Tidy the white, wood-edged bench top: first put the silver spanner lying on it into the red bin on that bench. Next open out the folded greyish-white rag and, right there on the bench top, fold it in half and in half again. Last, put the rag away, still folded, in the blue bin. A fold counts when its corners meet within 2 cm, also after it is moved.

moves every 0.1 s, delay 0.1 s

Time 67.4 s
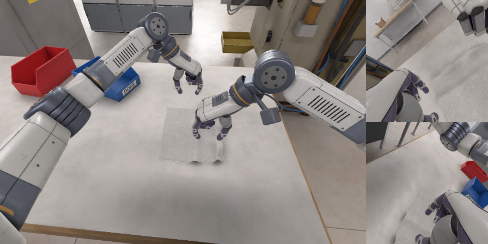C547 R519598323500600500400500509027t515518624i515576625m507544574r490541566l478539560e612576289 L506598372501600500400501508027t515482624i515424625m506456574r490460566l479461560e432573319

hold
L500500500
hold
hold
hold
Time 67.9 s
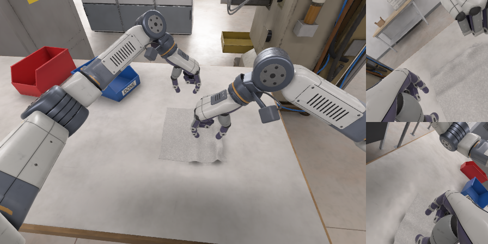C547 R518598323500600500400500509027t515518624i515576625m507544574r490541566l478539560e611576289 L505597372500600500400500509027t515482624i515424625m506456574r490460566l479461560e432573319

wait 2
R503502499 L506503500500500499500
R507505499500500499500 L514506499
R513510498500500498500 L525511498500500498500
R519514497500500497500 L535514497500500497500
R521516496500500497500 L540517496499500496500
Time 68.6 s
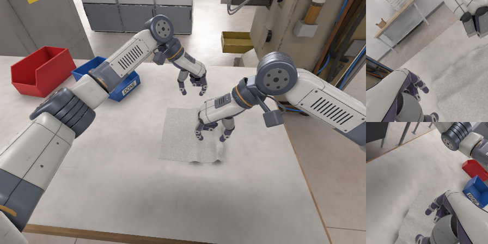C547 R522600322502600500400502509027t515518624i515576625m507544574r490541566l478539560e613577287 L512600372502600500400502508027t515482624i515424625m506456574r490460566l479461560e435574319

R522517496500500496500 L543518495499500496500
R522517496500500496500 L543517496500500496500
R522517496500500496500 L544517496500500496500
R522517496500500496500 L543518496500500496500
R520516496500500496500 L540518496500500496500e528502497
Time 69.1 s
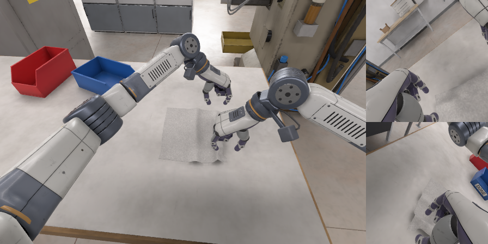C547 R534609320509600500401509509027t515518624i515576625m507544574r490541566l478539560e620578279 L535609369509600498401509509027t515482624i515424625m506456574r490460566l479461560e450578318

R516516497 L531516497e521498498
R511515498500500498500 L522514498501500498500e514497499
R506513499 L512513499e507499499
R502512499 L504512500500500499500e502501499
R501509500 L500509500e500501500
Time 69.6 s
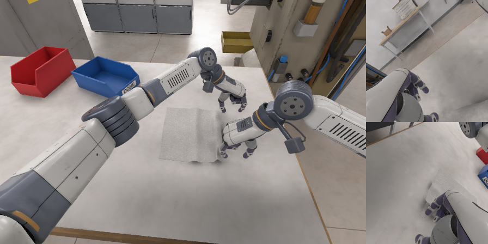C547 R540617319512599500401512509027t515518624i515576625m507544574r490541566l478539560e624580274 L548617368512599499401513509027t515482624i515424625m506456574r490460566l479461560e461578317

R501507500 L500507500e499500500
R502504499 L501504501e501497501
R504503497 L502503502e504496501
R506502496 L504503504e507494500
R509501495 L506503505t500500501e509494499
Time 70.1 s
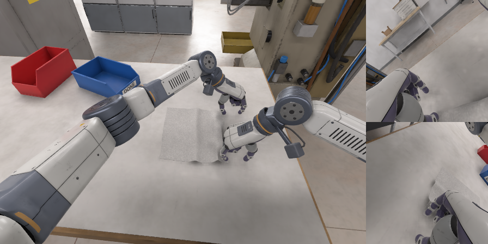C547 R542620318512599500401512509027t515518624i515576625m507544574r490541566l478539560e625581272 L549619369513599499401513509027t515482624i515424625m506456574r490460566l479461560e462577318

R510501495 L507503504e509494499
R510501496 L506503503e510495500
R511502498 L506503503e509495499
R511502499 L507503502e508496498
R511501499i500499500 L507503501t499499500e507497498
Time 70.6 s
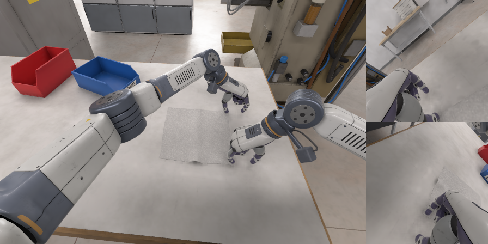C547 R546619316512599500401512509027t515518624i515576625m507544574r490541566l478539560e628579268 L552619370513599499401513509028t516483625i515424625m506456574r490460566l479461560e466573317

R510501500 L506503500e505497499
R508498500 L505500500e503496499
R505495500 L503496500e500495501
R502488501 L501489500t500499500e497490503
R498483501 L496483500e491487505
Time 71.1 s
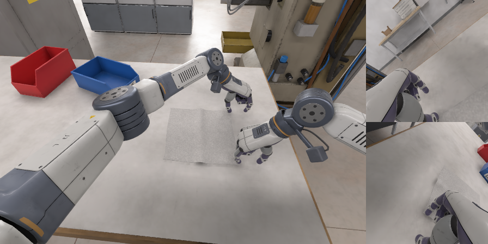C547 R550618315512599500401512509027t515518624i515575625m507544574r490541566l478539560e630578264 L554618370513599499401513509027t515482625i515424625m506456574r490460566l479461560e469570317

R492479502500500501500 L486479500500500501500
R485479503500499502500 L475479500500500502500
R478480505500499503500 L462480501500499503500
R472481507500499504500 L452481501500499504500
R470481508500499505500e485498523 L448481500500499504500
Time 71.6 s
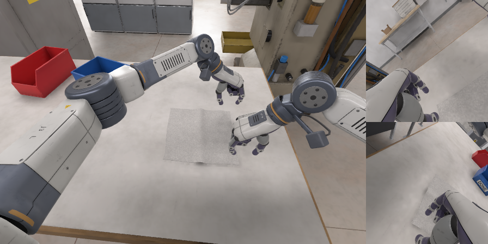C547 R543608317509600500401509508027t515518624i515575625m507544574r490541566l478539560e627576270 L541608370509600499401509508027t515482625i515424625m506456574r490460566l479461560e456565320

R470481507500499505500 L448481500500499504500
R472482507500499504500 L449482500500499505500
R474484507500499504500 L453484501500499505500
R479488505500499504500 L464488500
R486492503 L476492500499500502500
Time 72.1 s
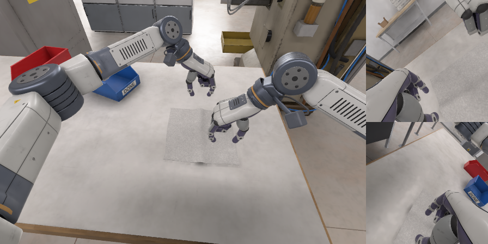C547 R528598321501600500400501506027t515518624i515575625m507544574r490541566l478539560e619575282 L515599371502600500400502506027t515482625i515424625m506456574r490460566l479461560e433560321

R494496501 L490496500
L497498500500500501500
hold
hold
R498504500 L502504500e502498501
